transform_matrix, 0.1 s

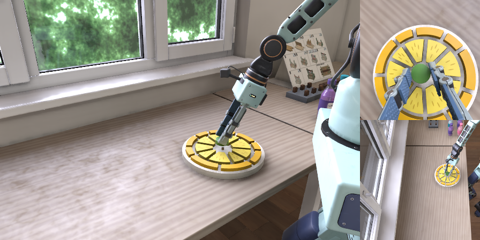R 320 -245 75, 38 14 -91, 34 -94 0, 38. Base. Camera 192 501 466, 31 -85 -42, -94 -34 0
matrix: 0.857 0.343 0.384 0.320 0.315 -0.939 0.136 -0.245 0.407 0.004 -0.913 0.075; gripper: 0.038
base: 0.000 0.000 0.000

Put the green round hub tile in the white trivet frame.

matrix: 0.854 0.348 0.386 0.319 0.318 -0.937 0.141 -0.246 0.411 0.002 -0.912 0.068; gripper: 0.031
